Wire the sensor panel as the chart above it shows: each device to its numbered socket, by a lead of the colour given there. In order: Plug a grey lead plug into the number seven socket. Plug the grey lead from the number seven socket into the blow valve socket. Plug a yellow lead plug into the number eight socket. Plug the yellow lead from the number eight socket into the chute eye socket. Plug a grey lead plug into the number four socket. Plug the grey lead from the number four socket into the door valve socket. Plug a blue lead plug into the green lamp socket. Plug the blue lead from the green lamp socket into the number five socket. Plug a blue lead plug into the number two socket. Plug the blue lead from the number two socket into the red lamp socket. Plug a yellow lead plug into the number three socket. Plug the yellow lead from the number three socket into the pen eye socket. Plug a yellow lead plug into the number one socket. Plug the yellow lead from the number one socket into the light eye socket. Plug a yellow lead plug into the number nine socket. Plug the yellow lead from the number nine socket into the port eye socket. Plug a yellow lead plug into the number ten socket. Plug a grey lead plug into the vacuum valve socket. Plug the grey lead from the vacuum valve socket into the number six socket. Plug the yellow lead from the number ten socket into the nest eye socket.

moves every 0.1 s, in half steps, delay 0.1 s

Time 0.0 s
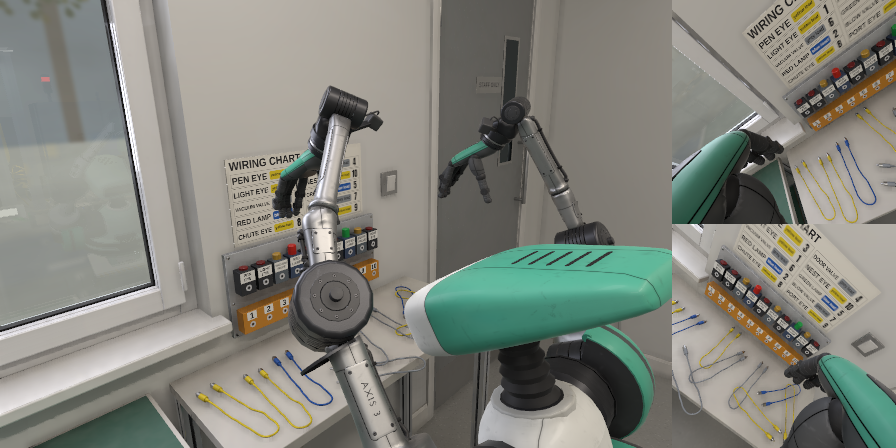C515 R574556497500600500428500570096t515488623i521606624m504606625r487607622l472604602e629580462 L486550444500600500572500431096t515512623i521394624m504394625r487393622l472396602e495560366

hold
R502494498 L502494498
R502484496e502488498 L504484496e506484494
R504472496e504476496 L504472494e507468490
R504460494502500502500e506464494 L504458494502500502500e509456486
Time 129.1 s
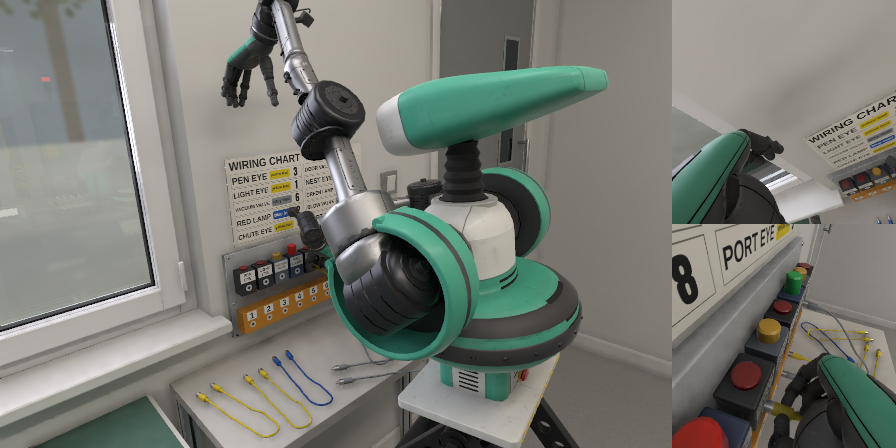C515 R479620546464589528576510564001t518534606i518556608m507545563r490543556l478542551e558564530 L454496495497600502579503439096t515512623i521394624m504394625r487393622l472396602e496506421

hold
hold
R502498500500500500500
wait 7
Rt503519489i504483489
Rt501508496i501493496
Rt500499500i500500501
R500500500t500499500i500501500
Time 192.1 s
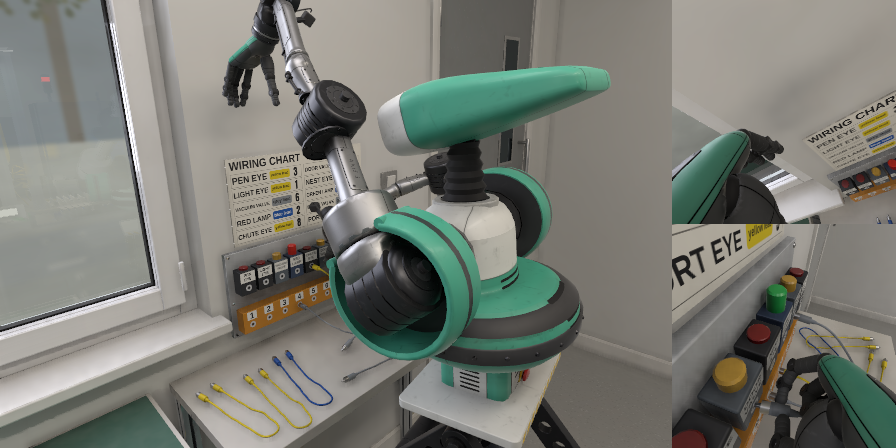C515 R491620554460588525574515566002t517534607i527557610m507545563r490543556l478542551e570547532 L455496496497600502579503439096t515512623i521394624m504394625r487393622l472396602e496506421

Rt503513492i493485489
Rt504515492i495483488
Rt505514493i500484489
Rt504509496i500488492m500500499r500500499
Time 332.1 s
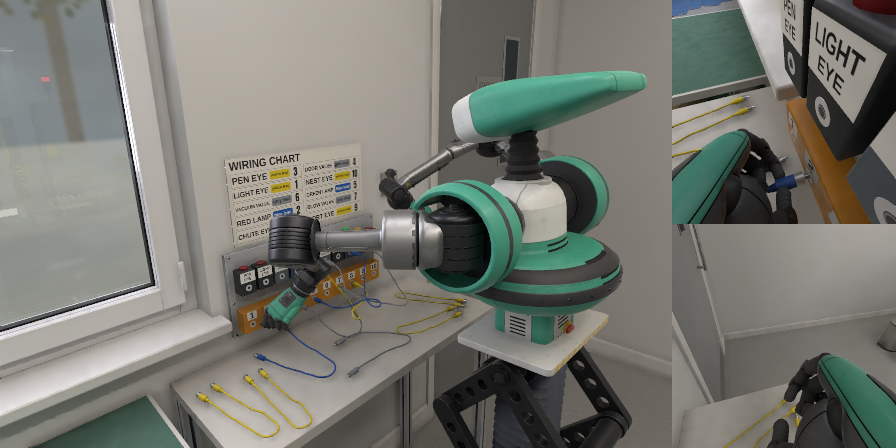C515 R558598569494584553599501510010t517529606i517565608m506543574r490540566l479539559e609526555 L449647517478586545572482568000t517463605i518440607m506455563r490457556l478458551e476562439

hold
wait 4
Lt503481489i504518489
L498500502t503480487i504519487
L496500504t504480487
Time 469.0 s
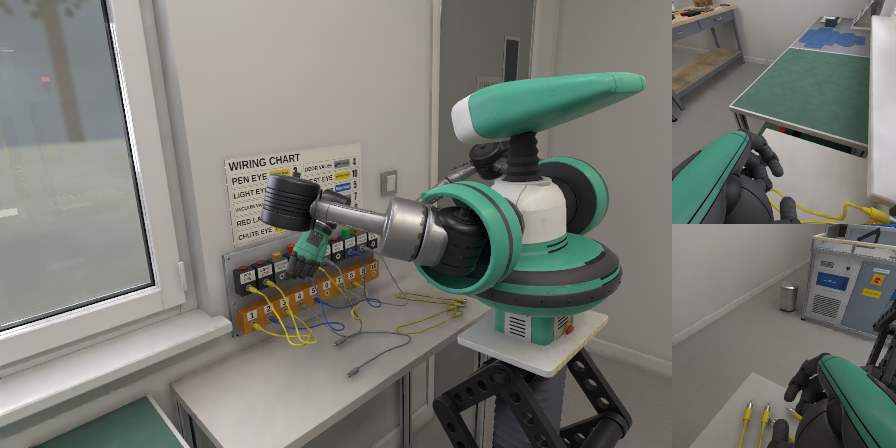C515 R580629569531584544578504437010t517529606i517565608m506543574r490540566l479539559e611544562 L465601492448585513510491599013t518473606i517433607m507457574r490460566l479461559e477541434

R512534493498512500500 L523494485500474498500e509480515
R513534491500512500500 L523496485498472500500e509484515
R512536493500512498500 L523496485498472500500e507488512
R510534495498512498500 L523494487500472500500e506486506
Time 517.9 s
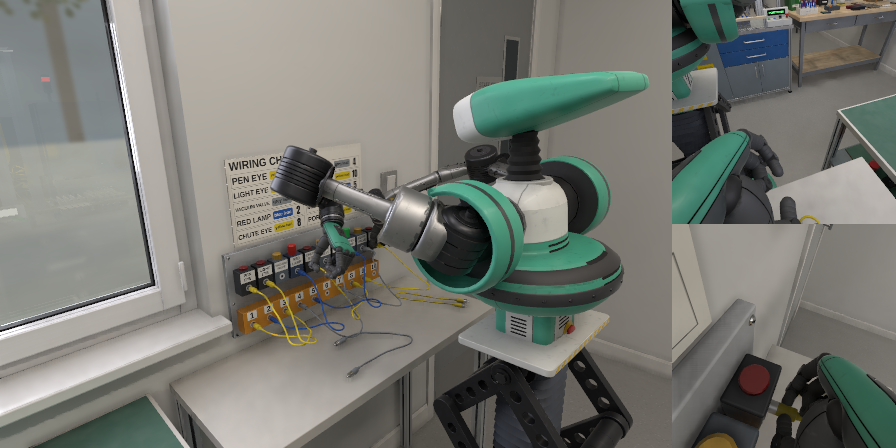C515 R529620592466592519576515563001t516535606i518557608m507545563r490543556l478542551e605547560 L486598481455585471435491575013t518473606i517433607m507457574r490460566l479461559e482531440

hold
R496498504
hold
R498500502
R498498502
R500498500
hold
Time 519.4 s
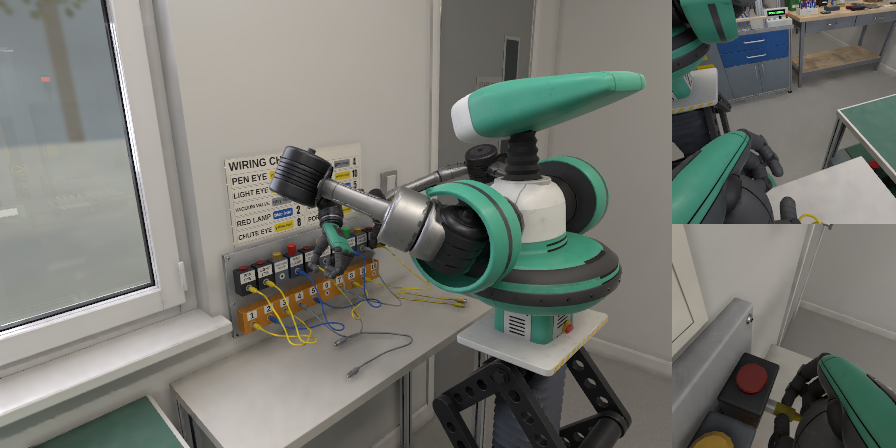C515 R529620592466592519576516563002t518534606i518557608m507546561r490543555l478542550e606546561 L485599481455585471435491575013t518473606i517433607m507457574r490460566l479461559e482531440

Rt501510495
Rt501513493i495485488m500499501
Rt501515492i494483487
Rt502516491i496482486
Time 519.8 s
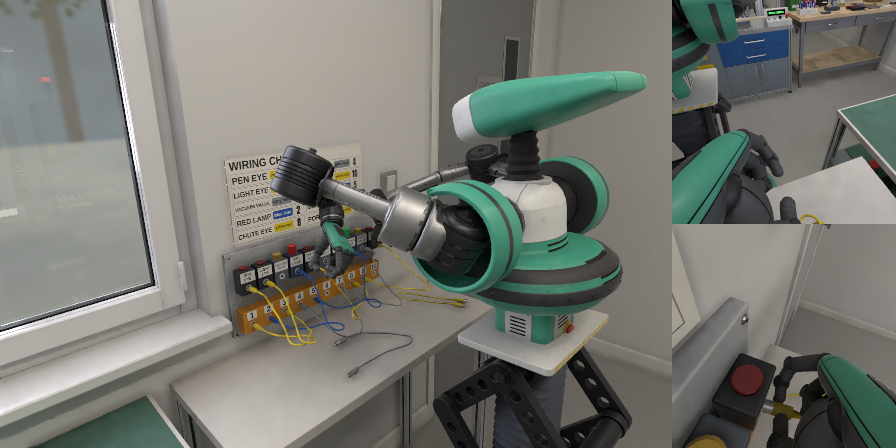C515 R530620592466592519576516563002t519534607i526558609m507546562r490543556l478542551e607547561 L486598482455585471435491575013t518473606i517433607m507457574r490460566l479461559e482531440

Rt503515492i502485490
Rt503513493i503487491
Rt503511494i503488492
Rt502510496i502490494
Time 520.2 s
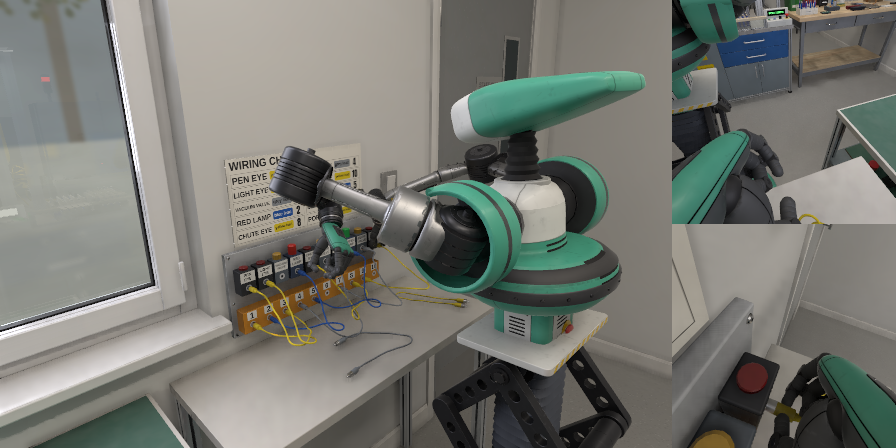C515 R529620592466592519576516563001t518534606i518557608m507545562r490543556l478542551e606546561 L485599481455585471435491575013t518473606i517433607m507457574r490460566l479461559e482531440

Rt502508496i502491494
Rt502508497i502492495
Rt502507497
Rt501507497
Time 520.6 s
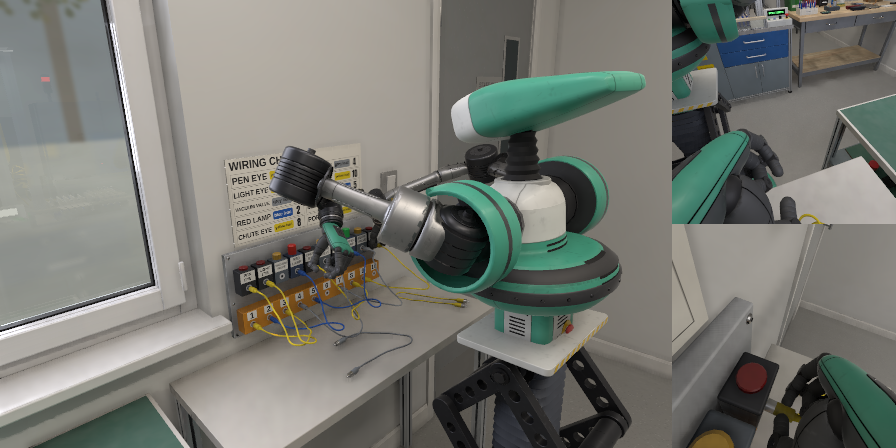C515 R529620592466592519576516563002t519534606i519557608m507545562r490543556l478542551e606546561 L485599481455585471435491575013t518473606i517433607m507457574r490460566l479461559e482531440

Rt501505498i501494497
Rt500503499i500496498
Rm500500502r500499501l501499501
R502498498r500499502l501499502
R504498496t500504498
Rm500500501
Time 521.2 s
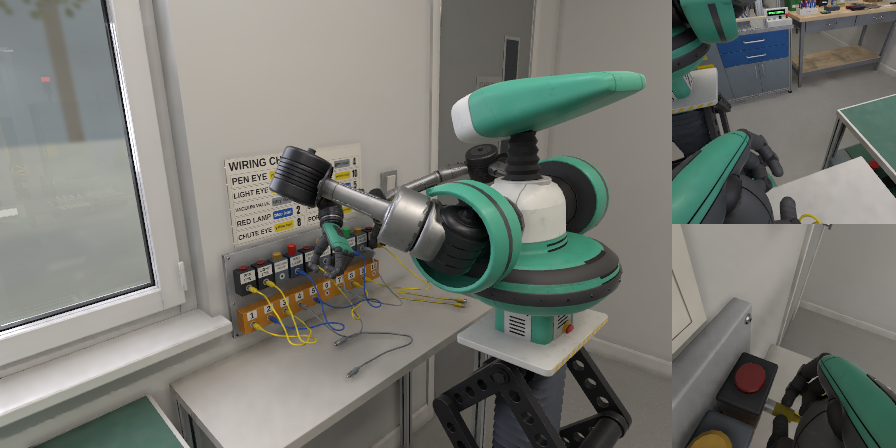C515 R529619592466592519576516563003t519533607i518557608m507545564r490542557l478541552e606546561 L485599481455585471435491575013t518473606i517433607m507457574r490460566l479461559e482531440

R504498496t499506497i501495497
R504498496i501494497m500500499r500500499l500500499
R504500496t499507496i501494496r500501498
R504500496t500508496i502493496
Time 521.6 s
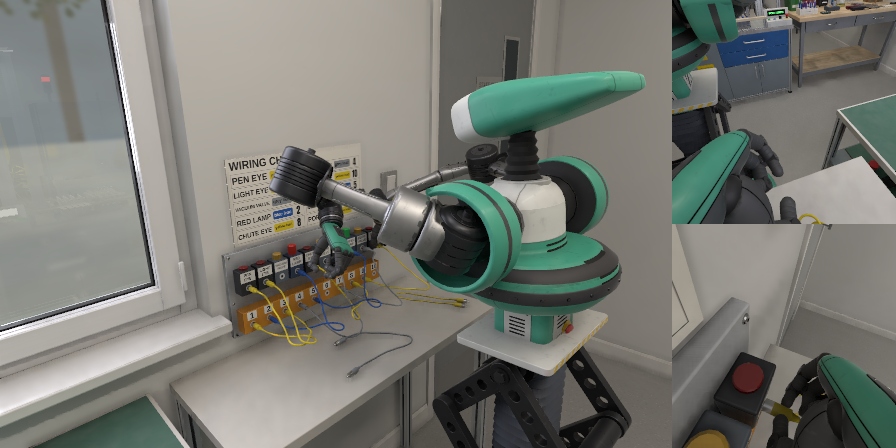C515 R530619591466592519576516563003t519533607i518557608m507545564r490542558l478541552e607546561 L485599481455585471435491575013t518473606i517433607m507457574r490460566l479461559e482531440

Rt500509496i502492496m500500499
hold
Rt499508496i501492495
hold
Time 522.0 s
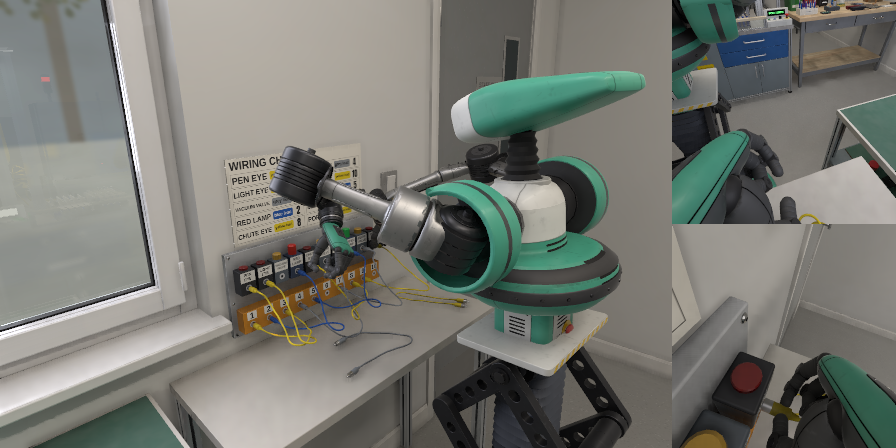C515 R530619591466592519576516563002t519534607i520557608m507545563r490543556l478541551e607546561 L485599481455585471435491575013t518473606i517433607m507457574r490460566l479461559e482531440

hold
Rt499509495i501491494
R500498498i501490494
R500498500
R500498500
R500498500
R498498502t500507497i502493496r500500499l500501499
Rt499504498i501495497
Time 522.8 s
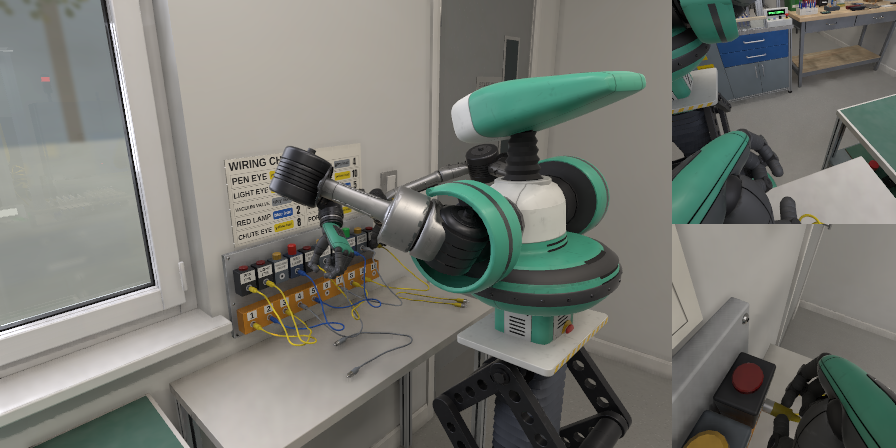C515 R530619591466592519576515563002t518534607i518557608m507545563r490543556l478541551e607546561 L485599481455585471435491575013t518473606i517433607m507457574r490460566l479461559e482531440

R498498504l501500500
Rt500505497i501494496
R498500504i501495497
Ri501494496
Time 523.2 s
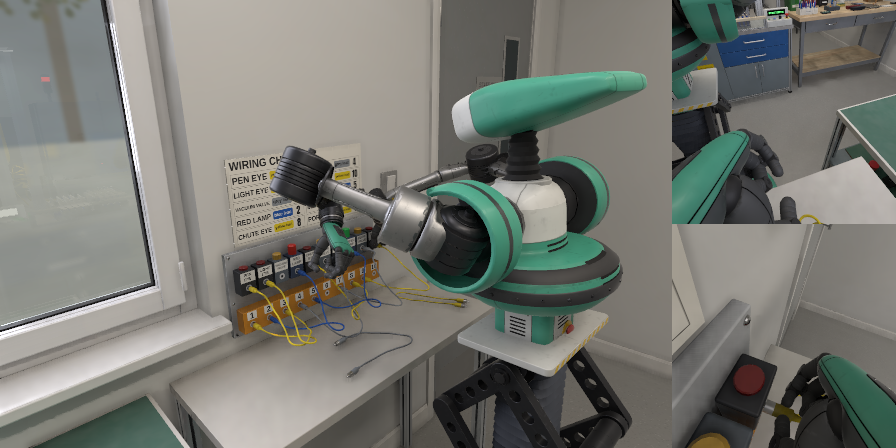C515 R530619592466592519576516563002t517534607i519557608m507545563r490543556l478542551e607546561 L486598481455585471435491575013t518473606i517433607m507457574r490460566l479461559e482531440

Rt501506497i501493496
Rt502507497i502492495
Rt502508496i502491494
Rt502512495i502488493
Rt502518490i503482488m500500501r500500501l500500501
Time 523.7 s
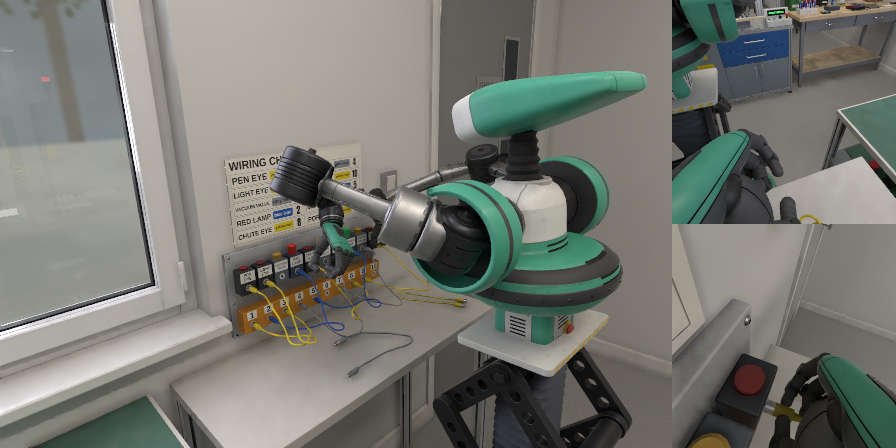C515 R530619592466592519576516563002t517534606i519557608m507545563r490543556l478542551e607547561 L486598481455585471435491575013t518473606i517433607m507457574r490460566l479461559e482531440

R496500504t504522487i505479485
Rt504523486i505479484
R496498506m500500499r500500499
R494498508i505478484l500500499
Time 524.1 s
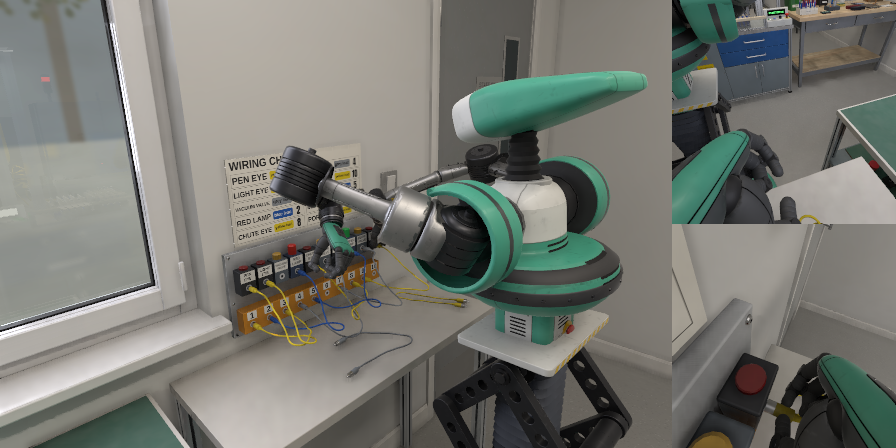C515 R529619592466592519576515563001t517534606i518557608m507545564r490543557l478542552e606547561 L486598481455585471435491575013t518473606i517433607m507457574r490460566l479461559e482531440

hold
R493498510
hold
R491500510
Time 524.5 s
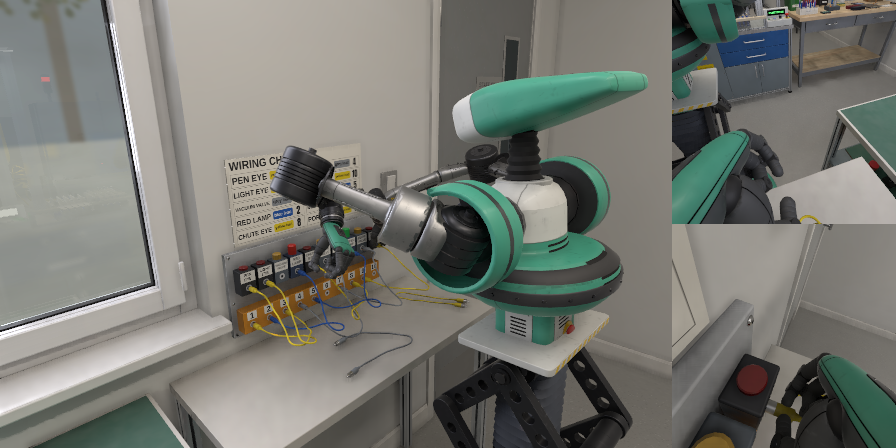C515 R529619592466592518576515563001t516535606i518557609m507545563r490543556l478542551e606547561 L486598481455585471435491575013t518473606i517433607m507457574r490460566l479461559e482531440

R491500510
R491500512
hold
R498502504500500500500
hold
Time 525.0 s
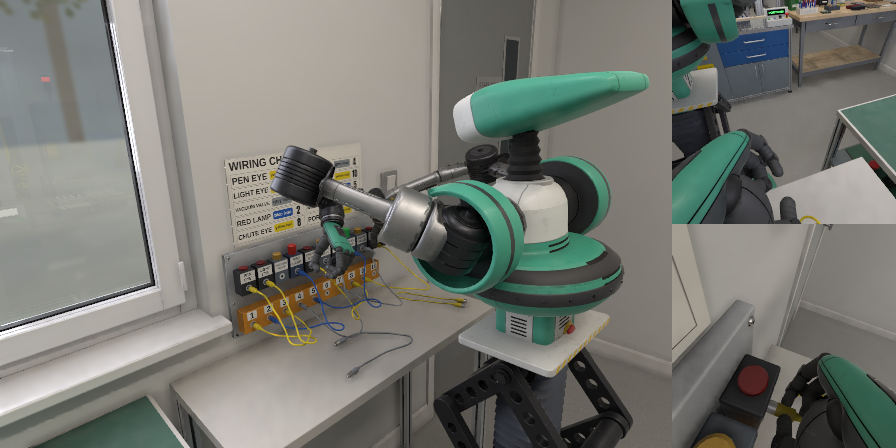C515 R529619592466592519576515563001t516535606i518557609m507545563r490543556l478542551e606547560 L486598481455585471435491575013t518473606i517433607m507457574r490460566l479461559e482531440

hold
hold
hold
R496500504
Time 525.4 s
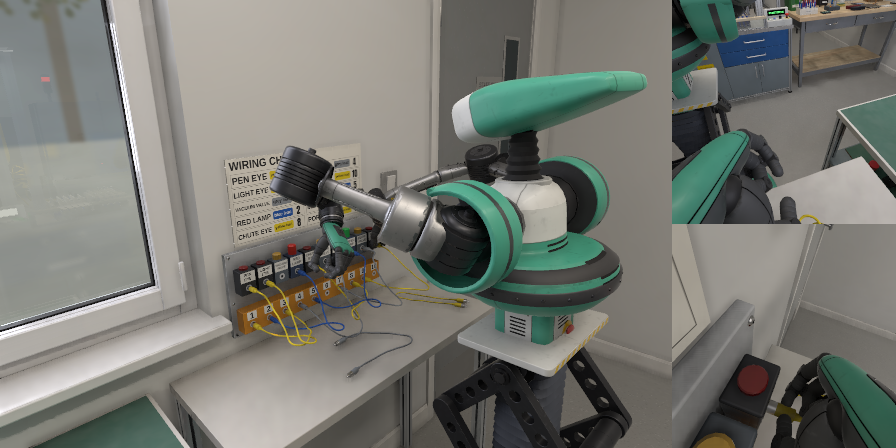C515 R529619592466592518576515563001t516535606i518557609m507545563r490543556l478542551e606547561 L486598481455585471435491575013t518473606i517433607m507457574r490460566l479461559e482531440

hold
R498500504i505478482
R498498502
R500498502
R500498500
hold
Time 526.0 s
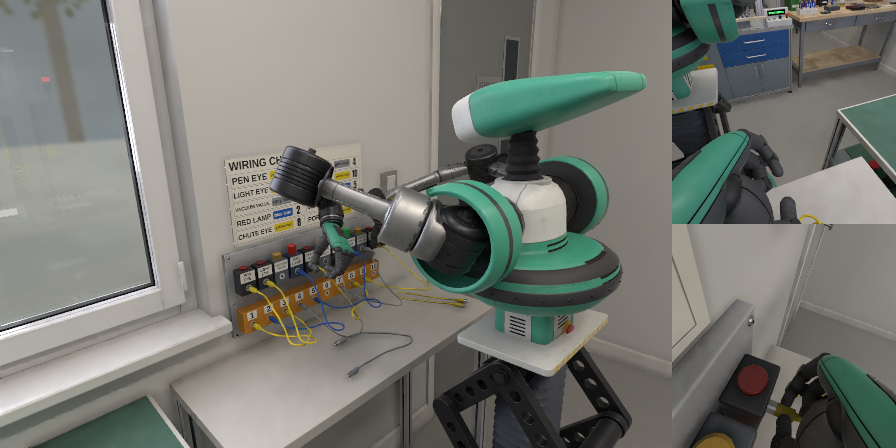C515 R529619592466592518576515563001t516535606i519557609m507545563r490543556l478542551e606547561 L485599481455585471435491575013t518473606i517433607m507457574r490460566l479461559e482531440

hold
Rt505519489i504480485
R500498498t505517491i504482487
Rt504514492i503484488
R502500496t504511495i503487491
Rt503508496i502490493
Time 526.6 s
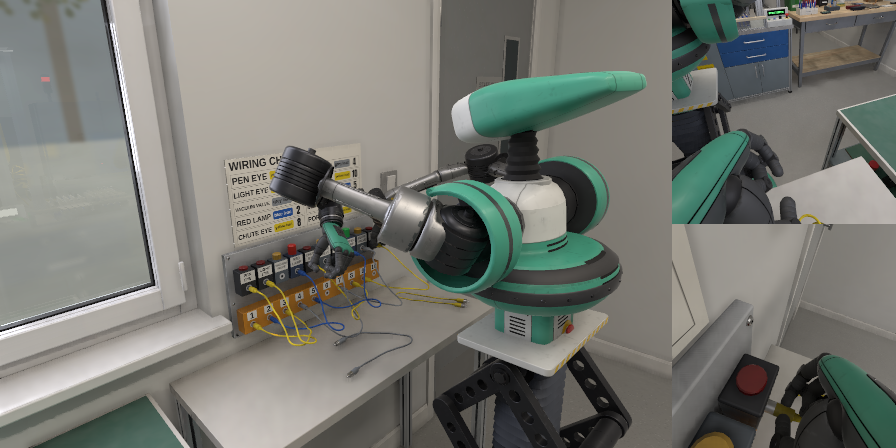C515 R529619592466592518576515563001t517535607i519557609m507545563r490543556l478542551e606546561 L485598481455585471435491575013t518473606i517433607m507457574r490460566l479461559e482531440

R504500496t502507497i502491494
R504498496
R504498494t501508496i502490493
Rt501509496
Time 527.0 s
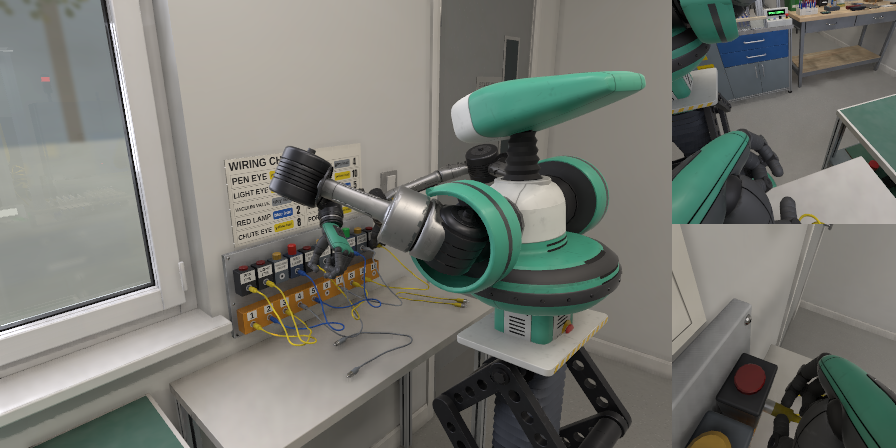C515 R529619592466592518576515563002t518534607i518557609m507545563r490543556l478542551e607546561 L485599481455585471435491575013t518473606i517433607m507457574r490460566l479461559e482531440

R504500496
hold
hold
R502498498
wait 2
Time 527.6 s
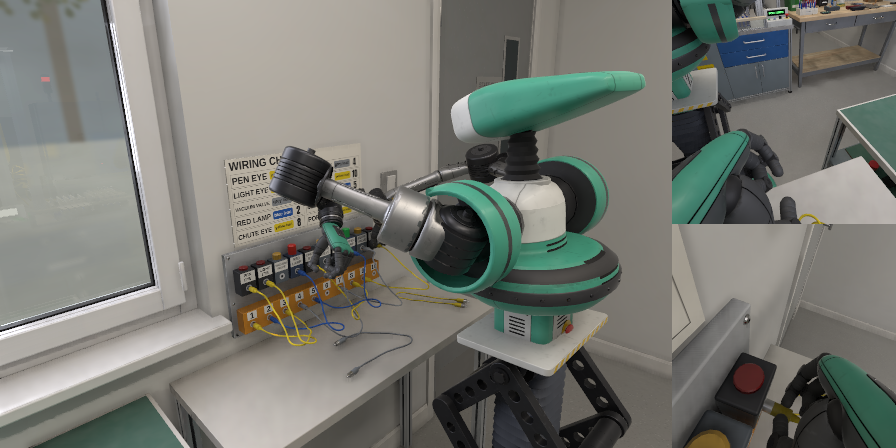C515 R530619591466592518576515563002t519534607i518556608m507545563r490543556l478542551e607546561 L485599481455585471435491575013t518473606i517433607m507457574r490460566l479461559e482531440

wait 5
Rt499508496i502491494
Rt500504498i501496497
Rt500499500i500501500
hold
Rt500498500i500502500
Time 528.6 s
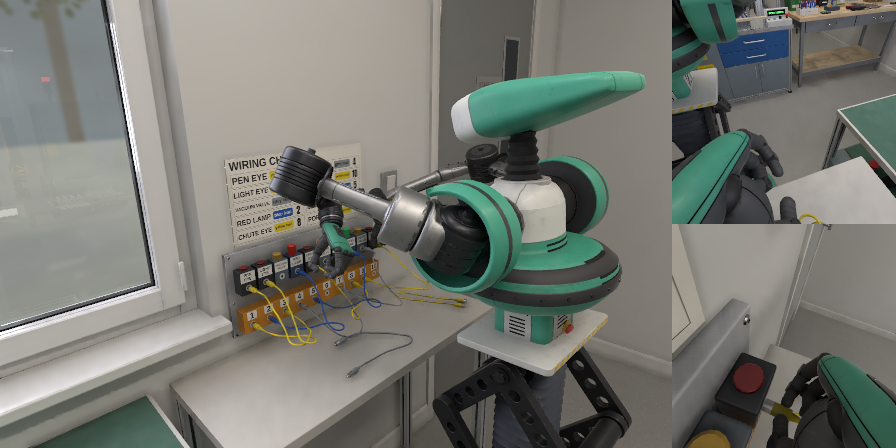C515 R530619591466592518576515563003t519533607i518557608m507545563r490543556l478542551e607546561 L485599481455585471435491575013t518473606i517433607m507457574r490460566l479461559e482531440

R500500500t500497500i500502500
Rt500496501i499504500
Rt499496500i499507499m500499505r500498504l501499504
Rt499499499i499505499m500498507r500499504l501499503
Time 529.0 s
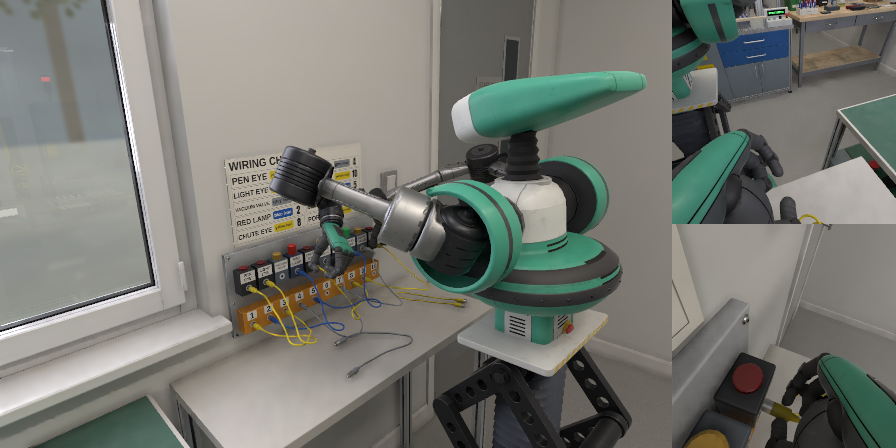C515 R530619591466592518576515563008t519529608i518561608m507545563r490543556l478542551e607546561 L485599481455585471435491575013t518473606i517433607m507457574r490460566l479461559e482531440

R500498500t499500499m500498508r500498507l501498506
Rm499500506l500499503
Rm499501504r500500504l500500503
Rt499500500m500501503r500500502l500500502
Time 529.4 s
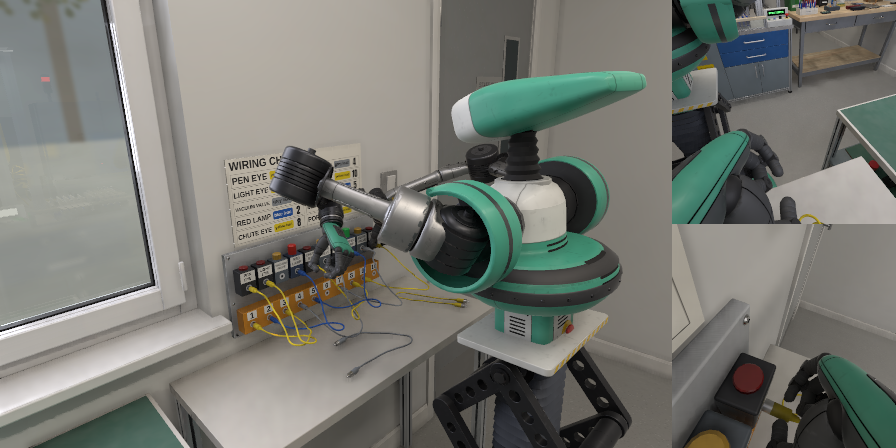C515 R530619591466592518576515563010t518529607i518565608m506543572r490540563l478539556e607546561 L485599481455585471435491575013t518473606i517433607m507457574r490460566l479461559e482531440

Rr500500502
Rm500500501l500500502
Rt500501500i500499500r500500502l501499502
Rt500502499r500500501
R502502500t500501500
R500502500t500501499i500499499
Rt501504498i501496498m500500498r500500498l500501498
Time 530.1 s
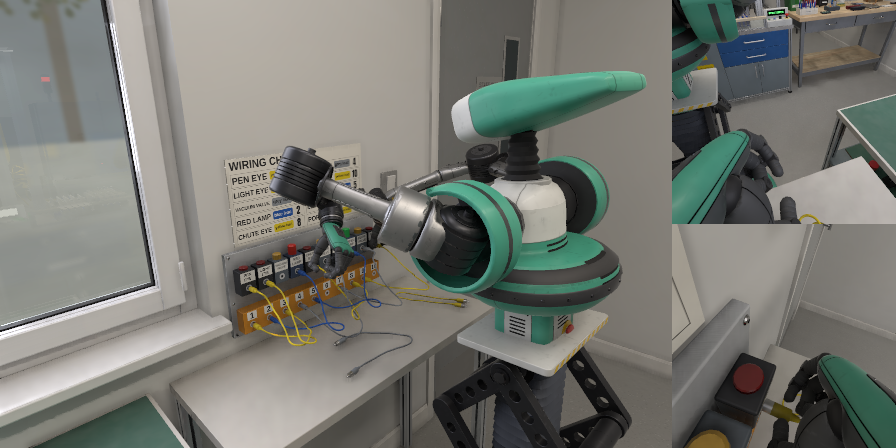C515 R530619591466592518576515563009t517530606i518564608m506543574r490541566l479539560e607546561 L485599481455585471435491575013t518473606i517433607m507457574r490460566l479461559e482531440

Rt501507497i501493497m500500497r500500497l500500497
Rt501508497i501493497m500500497r500500497l501500497
Rt499498502i499502502m500500502r500500502l500500501
R500500502t499497501m500500502r500500502l500500502
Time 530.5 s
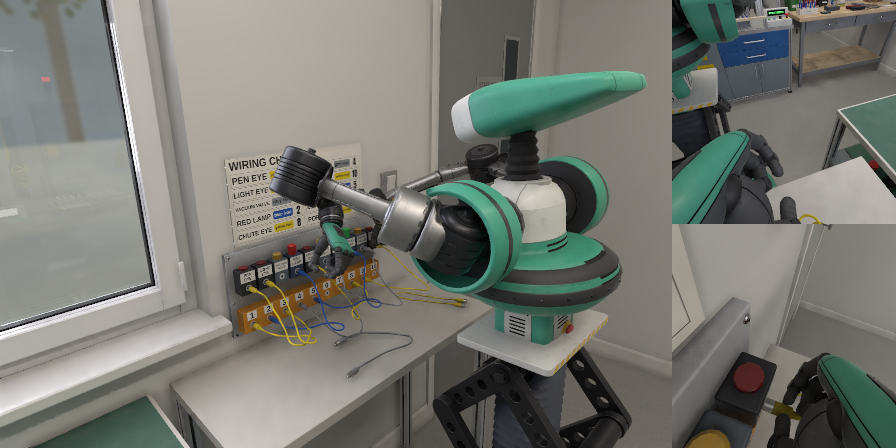C515 R530619591466592518576515563003t518534604i518560606m506543571r490540563l479539557e607546561 L485599481455585471435491575013t518473606i517433607m507457574r490460566l479461559e482531440

Rt499496502m500500502
Rt500499501i500500501m500501501r500500501l500500501
Rt500504501i500495500
Rm500500501
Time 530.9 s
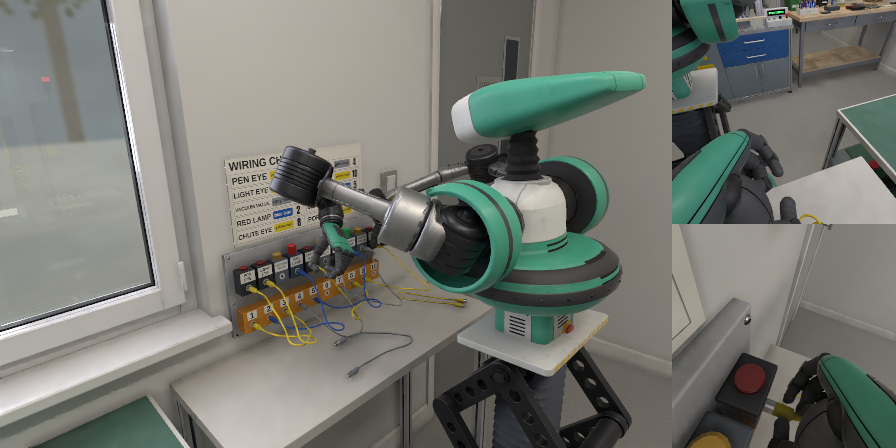C515 R529619592466592518576515563007t517531606i518563608m506543573r490540566l479539559e607547561 L485599481455585471435491575013t518473606i517433607m507457574r490460566l479461559e482531440

Rt500505500i501495500
Rt500498499i500499499
Rt501501498i501497498m500500499r500500499l500500499
Rt501505496i501494496m500500497r500500497l500500497
Rt501508496i502492496l501500497
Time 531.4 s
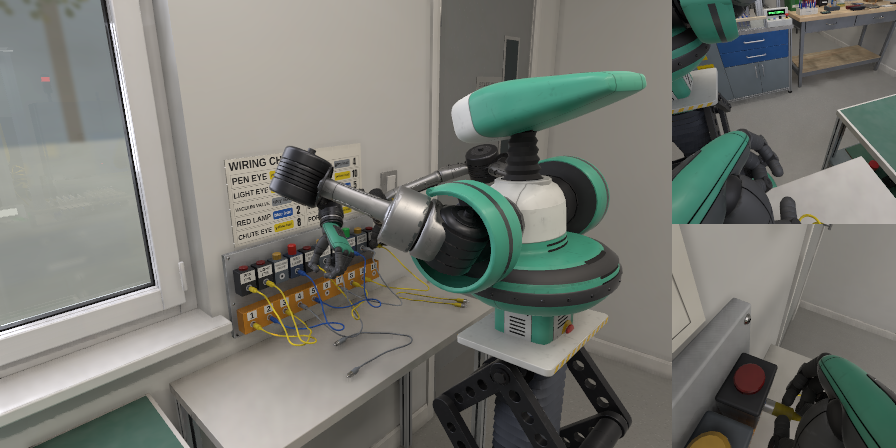C515 R530619592466592518576515563002t518534606i519558608m506543573r490540566l479539559e607547561 L485599481455585471435491575013t518473606i517433607m507457574r490460566l479461559e482531440

Rm500500497r500500497
Ri501491496m500500497r500500497l501501497
R500498500t501508497m500500497
Rm500500497r500500497
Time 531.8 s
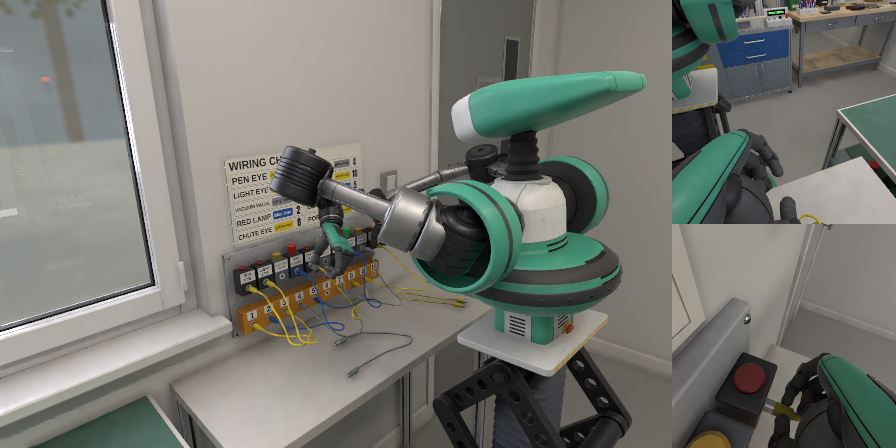C515 R529619592466592518576515563002t518534606i518558608m506543569r490540562l479540555e607547561 L485599481455585471435491575013t518473606i517433607m507457574r490460566l479461559e482531440

Rt500507497i501493496m500500497r500500497l500500498
Rt500503498i501496498m500500497l500500498
Rm500500497r500501498
R502500498m500501498l500501499
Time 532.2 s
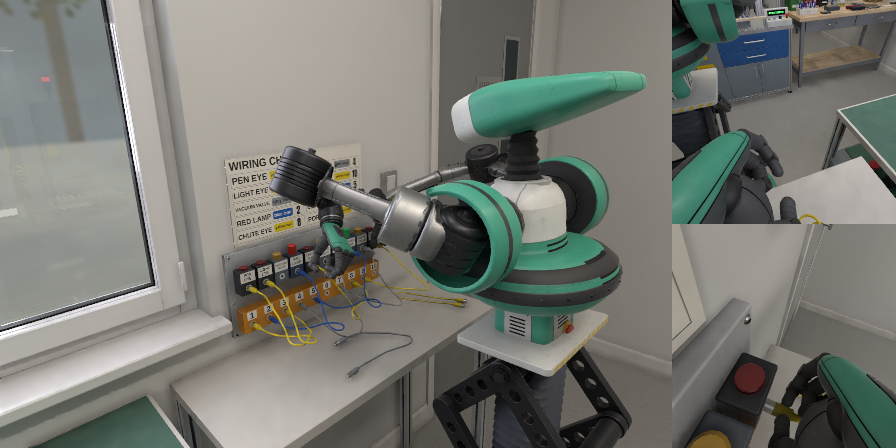C515 R529619592466592518576515563002t518534606i518558608m506543566r490540559l479540553e607546561 L485599481455585471435491575013t518473606i517433607m507457574r490460566l479461559e482531440

hold
R504500498r499501499
R504498496
R504498494t500504498
Rt500505498i501495497r500501499
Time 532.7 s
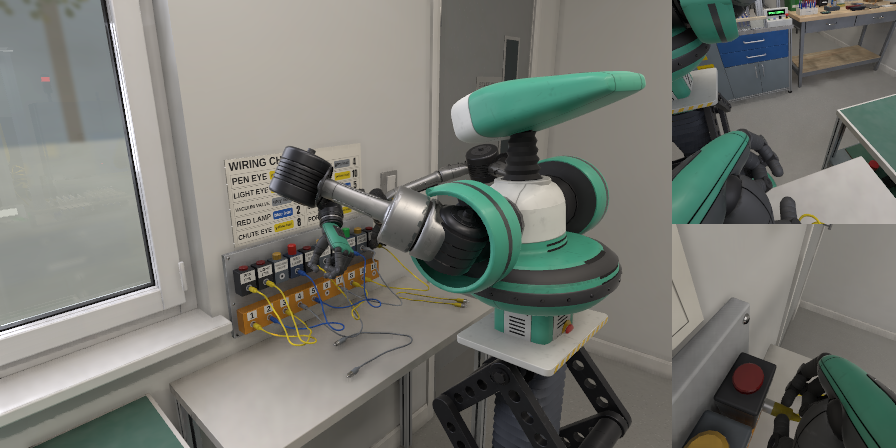C515 R530619591466592519576515563002t518534606i519558608m506544564r490542557l479541552e607546561 L485599481455585471435491575013t518473606i517433607m507457574r490460566l479461559e482531440

R504500494t499506497i501494496m500501499l500501499
Rt499507497i501493496
Rt499508496i501492495r500501499
hold
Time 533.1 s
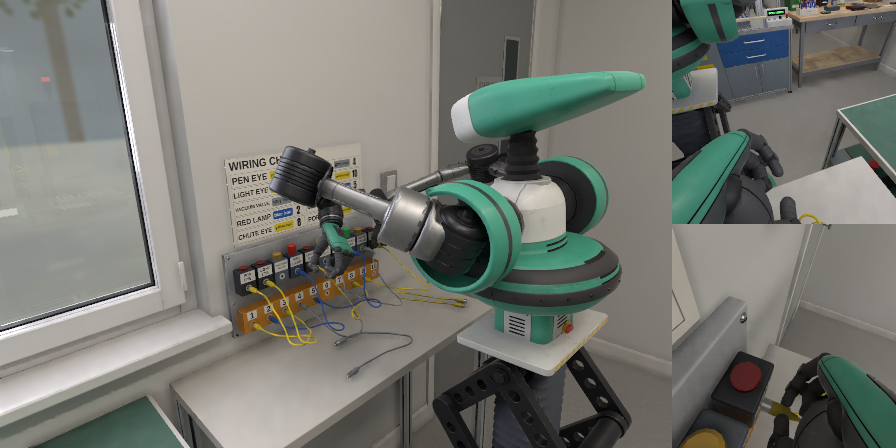C515 R530619591466592519576515563002t518534606i519558608m506545563r490542557l478542551e607546561 L485599481455585471435491575013t518473606i517433607m507457574r490460566l479461559e482531440

hold
Rt500509496i502491495
R504500494
hold
R506500494
R506498494
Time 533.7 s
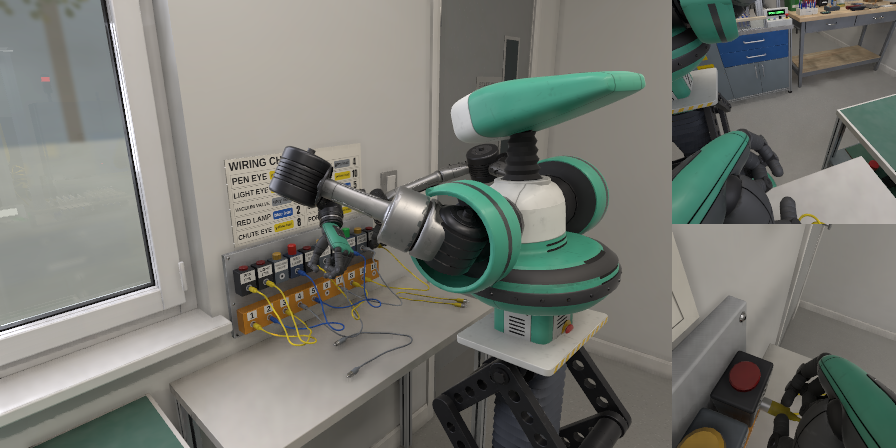C515 R530619591466592519576515563002t519534606i519557608m506545563r490543556l478542551e607546561 L485599482455585471435491575013t518473606i517433607m507457574r490460566l479461559e482531440

R506498494
R506498494
R504500494
R504500494
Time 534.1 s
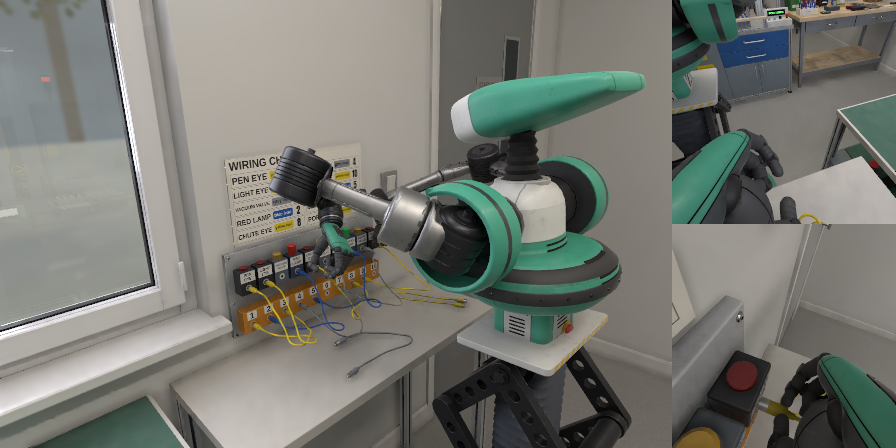C515 R531619590466592518576515563002t519534607i519557608m506545563r490543556l478542551e608546561 L485599481455585471435491575013t518473606i517433607m507457574r490460566l479461559e482531440

hold
hold
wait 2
R502498498
hold
